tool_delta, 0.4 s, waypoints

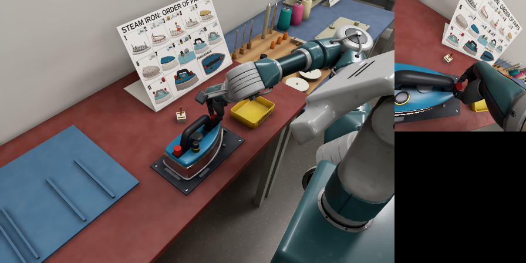R 52 602 632, 0 100 0, -42 0 91, 7, tips 15 31 124, 15 61 125, 7 45 63, -11 43 56, -22 42 51. Base. Camera 707, 0 72 69, 100 0 0

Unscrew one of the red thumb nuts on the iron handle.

R499500500500501472493t500507498i501491497m500500501r500500500l500500500 B500500500
